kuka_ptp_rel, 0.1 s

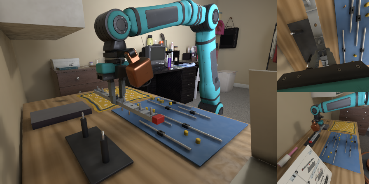R joints 11 15 88 0 77 -88, 790 -145 149, 0 0 -100, -97 24 0, 24. Base. Camera 1112 200 303, -75 -60 -27, -62 79 -3

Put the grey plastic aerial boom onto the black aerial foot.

PTP_REL {A1 0.00, A2 1.91, A3 -2.70, A4 0.00, A5 0.78, A6 0.00}
GRIP(0.0)
